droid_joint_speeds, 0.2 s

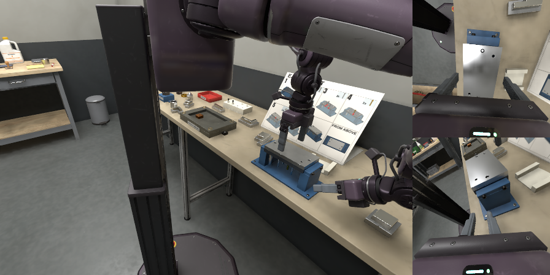R joints 78 41 -131 73 -27 58 -143, 408 -168 66, -39 72 -57, 92 28 -28, 26. L joints 86 11 -109 99 -71 -7 115, 383 -9 133, 0 0 -100, 89 46 0, 104. Torso joints 916. Base. Camera -7 -592 510, 13 86 -49, 99 -15 1

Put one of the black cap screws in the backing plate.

[0.00, 0.00, 0.00, 0.00, 0.00, 0.00, 0.00, 0.77, 0.16, 0.49, -0.09, 0.44, 0.06, 0.01, -0.08, 0.06, 0.001, 0.000, 0.000, 0.00]
